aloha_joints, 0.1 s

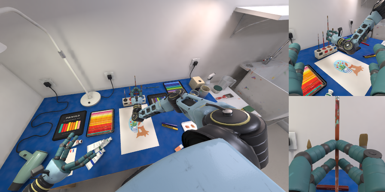R joints 51 31 -106 70 -40 -92 -138, 599 -293 182, 87 -46 21, -47 -88 1, 0, tips 19 -6 130, 19 6 129, -19 9 131, -19 -9 131. L joints -27 50 -8 119 142 -41 -17, 367 118 258, 38 -93 0, -93 -38 0, 112, tips 19 66 131, 19 -66 131, -19 -66 131, -19 66 131. Torso joints 764. Base. Head -34 49. Camera 117 -43 722, 54 -37 -75, -56 -83 0
[-0.471, 0.876, -0.146, 2.086, 2.470, -0.720, -0.301, 1.00, 0.019, 0.066, 0.131, 0.019, -0.066, 0.131, -0.019, -0.066, 0.131, -0.019, 0.066, 0.131, 0.897, 0.538, -1.850, 1.220, -0.700, -1.612, -2.404, 0.00, 0.019, -0.006, 0.130, 0.019, 0.006, 0.129, -0.019, 0.009, 0.131, -0.019, -0.009, 0.131, 0.764, 0.000, 0.000, 0.000, -0.599, 0.852]

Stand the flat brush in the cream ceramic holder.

[-0.471, 0.876, -0.146, 2.085, 2.470, -0.721, -0.302, 1.00, 0.019, 0.066, 0.131, 0.019, -0.066, 0.131, -0.019, -0.066, 0.131, -0.019, 0.066, 0.131, 0.885, 0.518, -1.850, 1.185, -0.701, -1.605, -2.389, 0.00, 0.019, -0.006, 0.130, 0.019, 0.004, 0.129, -0.019, 0.004, 0.129, -0.019, -0.003, 0.129, 0.764, 0.000, 0.000, 0.000, -0.598, 0.852]
